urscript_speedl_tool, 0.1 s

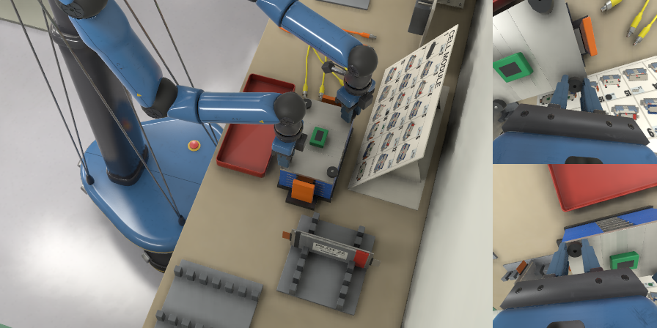R 79 1550 880, 0 100 0, 38 0 93, 28. L 254 1549 1011, 0 100 0, 75 0 67, 26. Base. Camera 1677, -1 87 48, 100 2 0

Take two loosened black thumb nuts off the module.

speedl(in_tool([0.000, 0.000, 0.000, 0.00, 0.00, -2.07]), a=5) # right
rq_move(255) # right
speedl(in_tool([0.004, 0.001, -0.004, 0.00, 0.00, -2.10]), a=5) # left
rq_move(254) # left
set_base([0.000, 0.000, 0.00])
